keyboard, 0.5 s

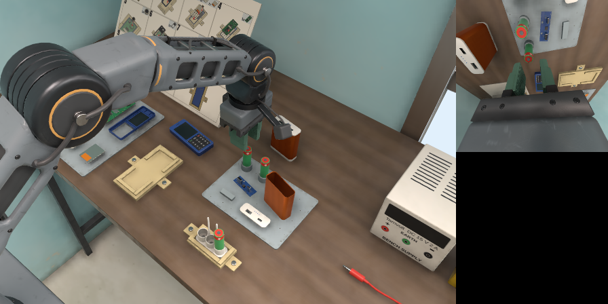R 31 623 589, -1 100 -1, -66 -1 -75, 29. Camera 732, -1 75 66, 100 1 0

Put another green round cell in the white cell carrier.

> d2 f13 w6
